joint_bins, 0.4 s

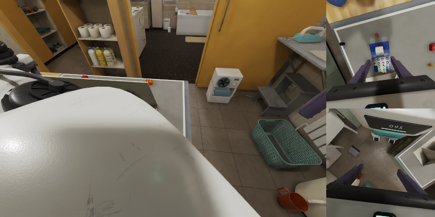R joints 121 14 -66 93 -54 115 -85, 303 -31 392, 0 0 -100, 1 100 0, 128. L joints 61 140 -102 70 123 -72 -125, -106 739 107, 0 0 -100, 72 69 0, 77. Torso joints 402. Base. Head 54 49. Camera 115 64 488, 38 54 -75, 81 -58 0

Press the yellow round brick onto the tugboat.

127 128 128 129 128 127 128 255 115 132 144 124 134 113 126 73 130 128 128 128 128 128
